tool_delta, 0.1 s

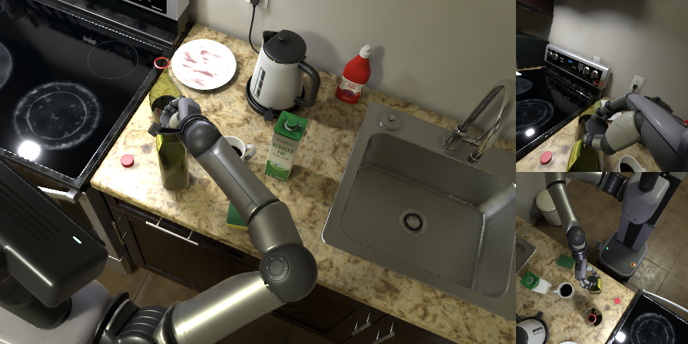R -113 888 601, -55 80 22, 19 -13 97, 26, tips 15 16 104, 21 49 106, 5 59 105, -8 34 53. Camera 2091, 8 88 47, 100 -9 0

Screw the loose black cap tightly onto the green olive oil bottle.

R486498517504498503485t503539484i494476489m500481492r500500499
